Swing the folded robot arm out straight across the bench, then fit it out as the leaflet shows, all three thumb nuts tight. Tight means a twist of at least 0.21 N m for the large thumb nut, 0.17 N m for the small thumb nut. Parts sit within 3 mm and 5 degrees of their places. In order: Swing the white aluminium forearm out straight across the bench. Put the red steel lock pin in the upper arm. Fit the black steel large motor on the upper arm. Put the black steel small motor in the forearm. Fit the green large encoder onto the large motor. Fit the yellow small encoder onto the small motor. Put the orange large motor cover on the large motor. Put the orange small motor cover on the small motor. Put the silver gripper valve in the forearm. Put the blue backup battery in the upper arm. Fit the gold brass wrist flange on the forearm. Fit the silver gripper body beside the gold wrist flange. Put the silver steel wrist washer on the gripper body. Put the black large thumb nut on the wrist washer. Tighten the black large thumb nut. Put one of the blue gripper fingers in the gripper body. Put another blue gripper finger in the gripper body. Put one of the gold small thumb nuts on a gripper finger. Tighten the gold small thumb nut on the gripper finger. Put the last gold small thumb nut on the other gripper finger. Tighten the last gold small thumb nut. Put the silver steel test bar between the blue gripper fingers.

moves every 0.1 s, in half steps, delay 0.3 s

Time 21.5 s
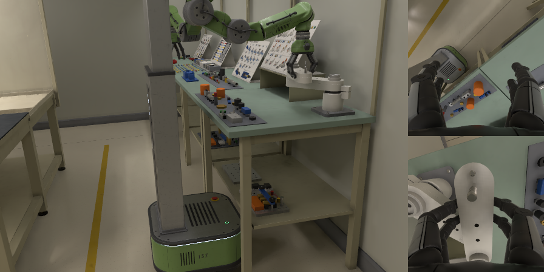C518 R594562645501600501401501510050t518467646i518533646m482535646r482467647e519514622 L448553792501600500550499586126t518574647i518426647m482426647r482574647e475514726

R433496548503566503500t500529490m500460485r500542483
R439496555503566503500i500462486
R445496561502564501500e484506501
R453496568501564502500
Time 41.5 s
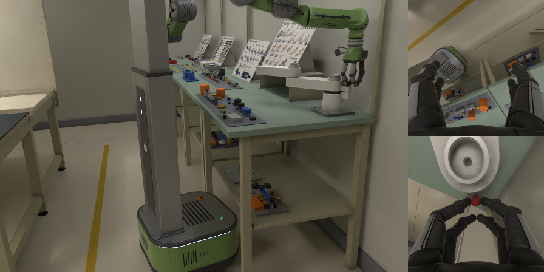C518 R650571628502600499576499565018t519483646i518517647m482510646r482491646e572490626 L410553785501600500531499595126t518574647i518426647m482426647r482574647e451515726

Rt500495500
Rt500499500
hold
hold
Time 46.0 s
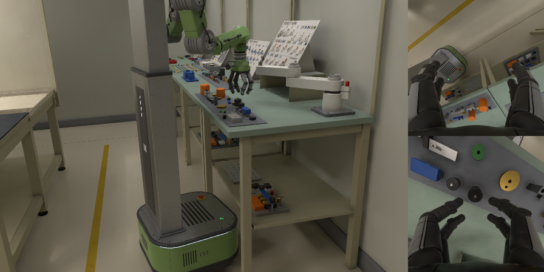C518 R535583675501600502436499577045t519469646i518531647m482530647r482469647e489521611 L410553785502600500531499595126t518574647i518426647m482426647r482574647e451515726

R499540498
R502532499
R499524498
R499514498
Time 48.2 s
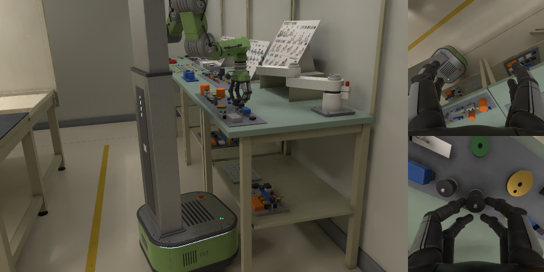C518 R535594675501600502436499577033t519475647i518524647m482514647r482488647e489523611 L410553785502600500531499595126t518574647i518426647m482426647r482574647e451515726

R501494498m500494500
R501482498t500503499i500495499m500497498r500504498
R502466499t500508498i500488497m500491495r500511495
R502454499t500512496i500482493m500485491r500518490
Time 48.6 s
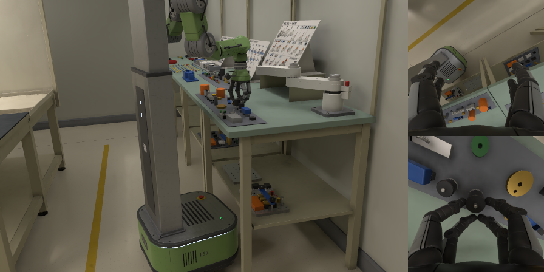C518 R535594675500600502436499577033t519475647i518524647m482508647r482494647e489523611 L410553785502600500531499595126t518574647i518426647m482426647r482574647e451515726

R499452498t500513496i500481493m500483491r500519490
R499462498t500509497i500487495m500482491
R499476498t500505499m500481492
R502490499t500496504i500508506m500497501r500500501
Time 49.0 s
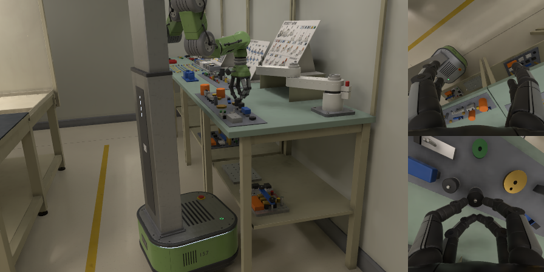C518 R535586675501600502436499577011t519484644i518512643m482507646r482496646e489521611 L410553785502600500531499595126t518574647i518426647m482426647r482574647e451515726

Rt500496504i500507506
Rt500498503i500505505
R499500498t500503501i500499502r500502499
Rt500497501i500506501m500510499r500489499
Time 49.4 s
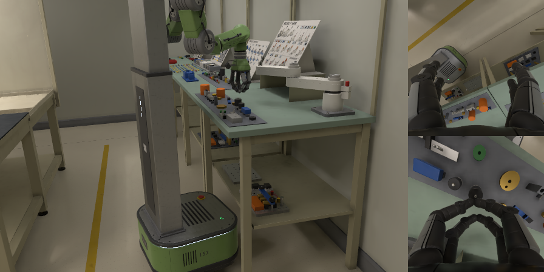C518 R535582675501600502436499577004t519488645i518507643m482507647r482495647e489521611 L410553785502600500531499595126t518574647i518426647m482426647r482574647e451515726

Rt500490500i500512500m500516498r500484498
Rt500484500i500518500m500521499r500479499
Rt500486500i500516500m500518500r500482500
Rt500491500i500511500
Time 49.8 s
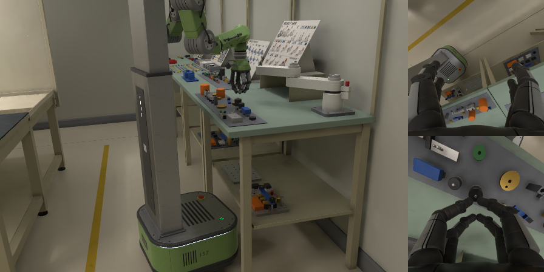C518 R535582675501600502436499577010t519486647i518512647m482510647r482490647e489521611 L410553785502600500531499595126t518574647i518426647m482426647r482574647e451515726

hold
hold
hold
hold
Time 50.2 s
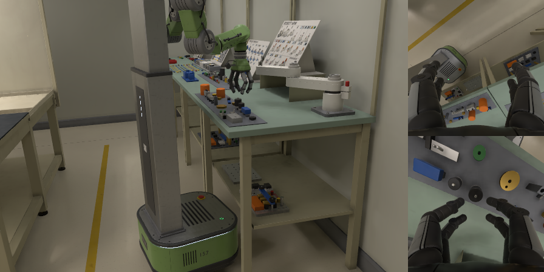C518 R535582675501600502436499577043t519470647i518529647m482529647r482471647e489521611 L410553785502600500531499595126t518574647i518426647m482426647r482574647e451515726

hold
R502504499
R502508499
hold
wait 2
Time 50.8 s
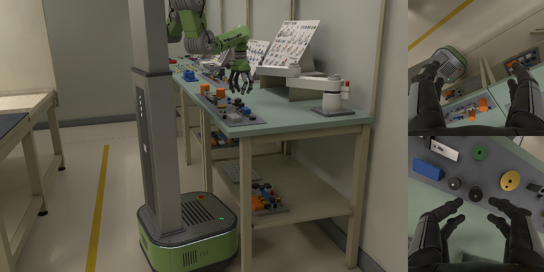C518 R535583675500600502436499577045t519469647i518531647m482530647r482469647e489521611 L410553785502600500531499595126t518574647i518426647m482426647r482574647e451515726

R499516498
R501534498
R502540499
R502538499
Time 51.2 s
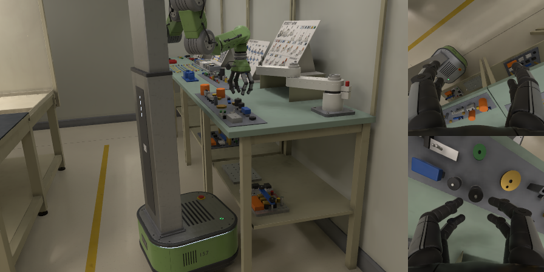C518 R535584675501600502436499577045t519469647i518531647m482530647r482469647e489521611 L410553785502600500531499595126t518574647i518426647m482426647r482574647e451515726

R499532498
R499524498
R500512500
R499506498
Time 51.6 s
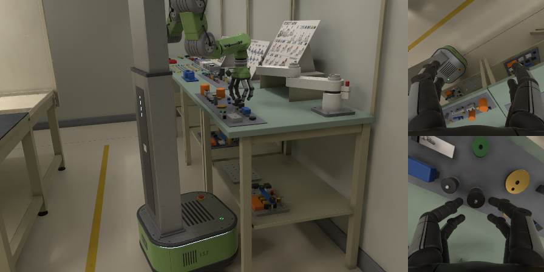C518 R535592675500600501436499577045t519469647i518531647m482530647r482469647e489523611 L410553785502600500531499595126t518574647i518426647m482426647r482574647e451515726

hold
hold
Rt500503500i500497500m500497500r500503500
Rt500505500i500495500m500495500r500505500
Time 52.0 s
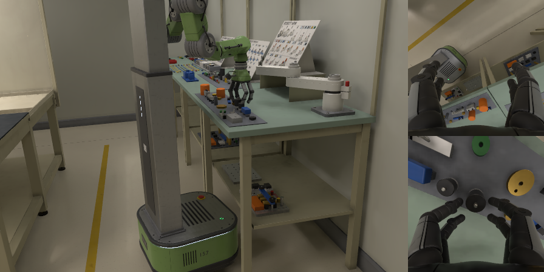C518 R535594675501600502436499577045t519469647i518531647m482530647r482469647e489524612 L410553785502600500531499595126t518574647i518426647m482426647r482574647e451515726

Rt500505500r500505500
Rt500505500i500495500m500495500r500505500
Rt500505500i500495500m500495500r500505500
Rt500505500i500495500m500495500r500505500
Rt500502500i500495500m500495500r500505500
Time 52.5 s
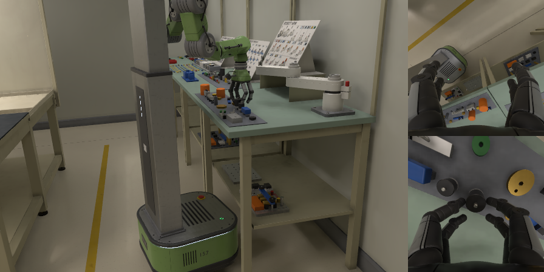C518 R535594675501600502436499577035t519475647i518526647m482526647r482474647e489524611 L410553785502600500531499595126t518574647i518426647m482426647r482574647e451515726

Rt500500499i500500499m500495500r500505500
Rm500495500r500505500
Rm500495500r500505500
Rm500495500r500505500
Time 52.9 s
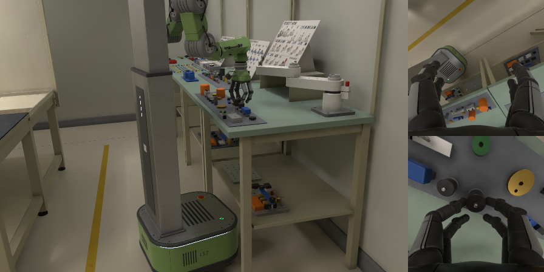C518 R535594675501600502436499577031t519477647i518524647m482520647r482480647e489524611 L410553785502600500531499595126t518574647i518426647m482426647r482574647e451515726

Rt500499500i500501500m500495500r500505500
Rm500495500r500506500
Rm500495500r500506500
Rm500495500r500506500
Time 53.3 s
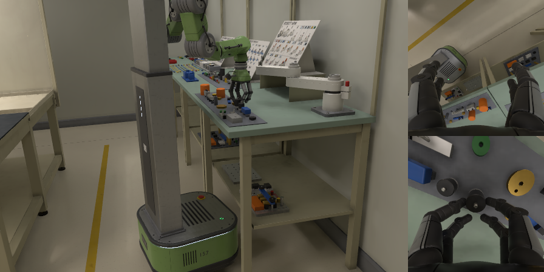C518 R535594675501600502436499577033t519476646i518525646m482514647r482486647e489524611 L410553785502600500531499595126t518574647i518426647m482426647r482574647e451515726

Rm500495500r500506500
Rm500495500r500505500
R499496498i500499500m500498499r500502499
R499486498t500507498i500489497m500490495r500510494
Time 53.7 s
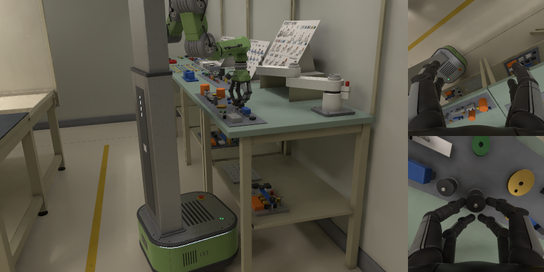C518 R535594675501600502436499577034t519475646i518525646m482509647r482492647e489524611 L410553785502600500531499595126t518574647i518426647m482426647r482574647e451515726

R501476498t500501500i500499500m500497499r500503499
R501464498t500499501m500499500r500501500
R502452499t500506499i500492498m500491496r500510496
R499456498t500513496i500481494m500481490r500520490
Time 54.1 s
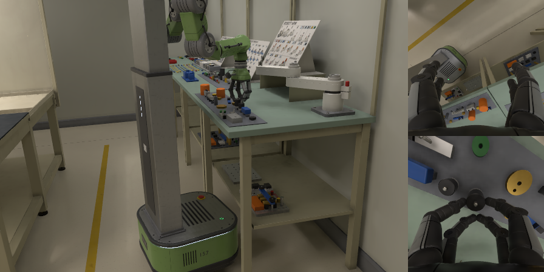C518 R535591674501600502436499577030t519477646i518523646m482507646r482495646e489523611 L410553785502600500531499595126t518574647i518426647m482426647r482574647e451515726

R500468500t500518493i500476491m500475486r500526485
R500484500t500498501i500504502m500499500r500501500
Rt500497504i500506506m500498501
Ri500507506
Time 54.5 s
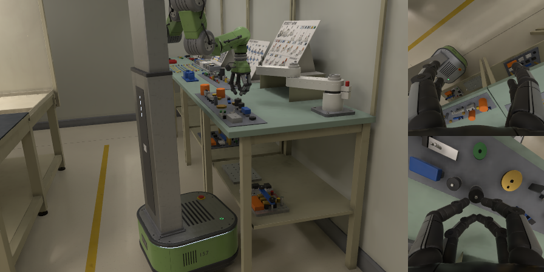C518 R535582674501600502436499577005t519488643i518508641m482506646r482496646e489521611 L410553785502600500531499595126t518574647i518426647m482426647r482574647e451515726

Rt500501502
R501498498t500500501i500501500m500509499r500490499
Rt500494500i500508500m500514499r500485499
R499500498t500488499i500514500m500519499r500480499
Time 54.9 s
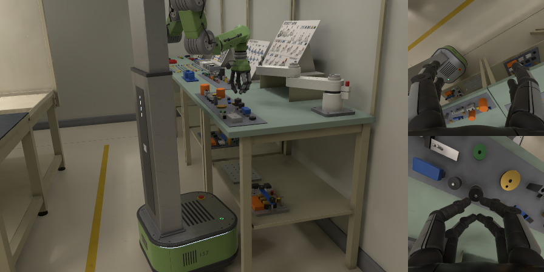C518 R535582675501600502436499577013t519485647i518514646m482507648r482494647e489521611 L410553785502600500531499595126t518574647i518426647m482426647r482574647e451515726

Rt500486499i500516500m500518500r500481500
Rt500490500i500511500
Rm500507500
hold
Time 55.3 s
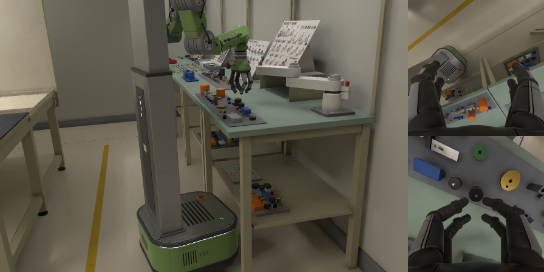C518 R535582674501600502436499577034t519474646i518525647m482524647r482476646e489521611 L410553785502600500531499595126t518574647i518426647m482426647r482574647e451515726

hold
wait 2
R499504498500490500500
R498508499500482500500
R498506501500486500500
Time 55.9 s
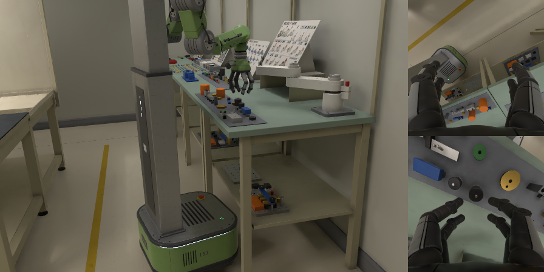C518 R535582674501600502436499577045t519470647i518530647m482531647r482469646e489521611 L410553785502600500531499595126t518574647i518426647m482426647r482574647e451515726

hold
hold
R499500498
R499502498
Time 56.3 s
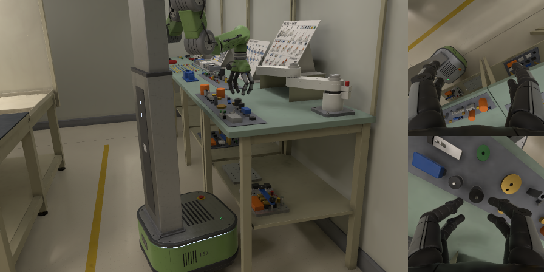C518 R535583675500600502430499571045t519470647i518530647m482531647r482469646e489521611 L410553785502600500531499595126t518574647i518426647m482426647r482574647e451515726

R499514498
R500526500
R499532498
R500532500
R500532500
